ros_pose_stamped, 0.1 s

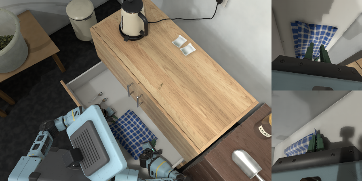R 493 -376 28, 75 -25 -61, -61 -61 -50, 4. L 593 -84 119, 6 -47 -88, 74 -57 36, 22. Camera 121 -319 1767, 39 6 -92, 12 -99 -2
right_pose: {position: {x: 0.4931, y: -0.3756, z: 0.0280}, orientation: {x: -0.785, y: 0.436, z: -0.433, w: 0.080}}
right_gripper: {position: 0.0036}
left_pose: {position: {x: 0.5929, y: -0.0841, z: 0.1194}, orientation: {x: 0.884, y: 0.398, z: -0.071, w: 0.234}}
left_gripper: {position: 0.0216}

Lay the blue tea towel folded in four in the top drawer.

right_pose: {position: {x: 0.4926, y: -0.3765, z: 0.0291}, orientation: {x: -0.786, y: 0.438, z: -0.429, w: 0.081}}
right_gripper: {position: 0.0196}
left_pose: {position: {x: 0.5927, y: -0.0842, z: 0.1193}, orientation: {x: 0.884, y: 0.398, z: -0.071, w: 0.234}}
